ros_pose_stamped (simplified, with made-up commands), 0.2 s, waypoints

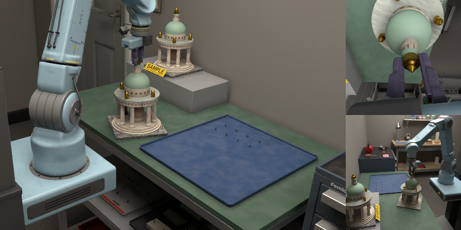R 474 176 263, 0 0 -100, -96 -28 0, 20. Camera -429 -1001 729, 61 67 -42, 75 -66 5
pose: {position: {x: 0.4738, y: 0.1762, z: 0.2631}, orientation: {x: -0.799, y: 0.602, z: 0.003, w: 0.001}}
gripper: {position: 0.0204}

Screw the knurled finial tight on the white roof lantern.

pose: {position: {x: 0.4741, y: 0.1752, z: 0.2621}, orientation: {x: -0.740, y: 0.672, z: 0.002, w: 0.001}}
gripper: {position: 0.0000}
